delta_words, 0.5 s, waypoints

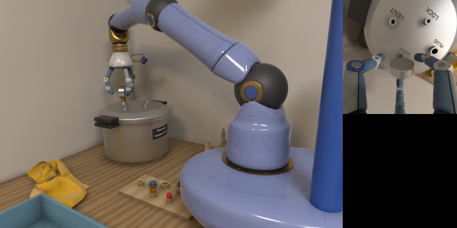R -195 167 1047, 0 100 0, -51 0 -86, 73, tips 0 -44 147, 38 22 147, -39 22 147. Base. Camera 413, -1 25 97, 100 3 0

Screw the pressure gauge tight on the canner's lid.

R away 10 ccw 28 close 38t500521500i483491500m517490500 B500500500
